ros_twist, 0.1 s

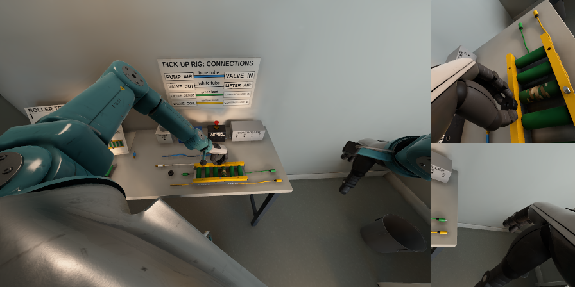R 459 -115 347, 0 0 -100, 100 0 0, 96, tips 15 -12 123, 21 106 124, 4 106 125. L 463 278 70, 0 0 -100, -88 48 0, 19, tips 15 -30 124, 24 -64 125, 6 -65 125. Base. Head 35 47. Camera 102 46 666, 56 39 -73, 57 -82 0

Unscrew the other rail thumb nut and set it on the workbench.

right_twist: {linear: {x: 0.000, y: 0.000, z: 0.000}, angular: {x: 0.00, y: 0.00, z: 0.00}}
right_gripper: {position: 0.096}
right_thumb: {thumb_x: 0.000, thumb_y: 0.000, thumb_z: 0.000}
right_index: {index_x: 0.000, index_y: 0.000, index_z: 0.000}
right_middle: {middle_x: 0.000, middle_y: 0.000, middle_z: 0.000}
left_twist: {linear: {x: 0.000, y: 0.000, z: 0.000}, angular: {x: 0.02, y: -0.03, z: 0.65}}
left_gripper: {position: 0.004}
left_thumb: {thumb_x: 0.000, thumb_y: 0.000, thumb_z: 0.000}
left_index: {index_x: 0.000, index_y: 0.000, index_z: 0.000}
left_middle: {middle_x: 0.000, middle_y: 0.000, middle_z: 0.000}
cmd_vel: {linear: {x: 0.000, y: 0.000}, angular: {z: 0.00}}
head: {pan: 0.00, tilt: 0.00}
